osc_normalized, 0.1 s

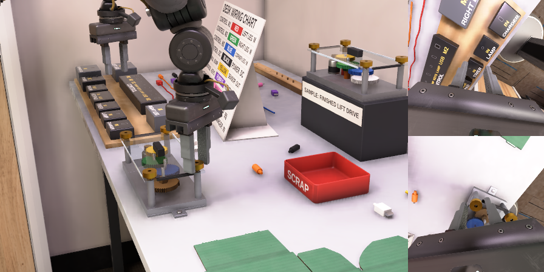R 494 -335 888, 0 0 -100, -77 -64 0, 38. L 434 192 954, 0 0 -100, -94 -33 0, 35. Base. Camera 251 -1207 1272, 27 90 -35, 95 -30 -3

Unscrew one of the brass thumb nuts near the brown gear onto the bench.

[0.000, 0.000, 0.000, 0.000, 0.001, -0.043, 0.31, 0.000, 0.000, 0.000, 0.000, 0.000, 0.000, 0.36, 0.000, 0.000, 0.000]
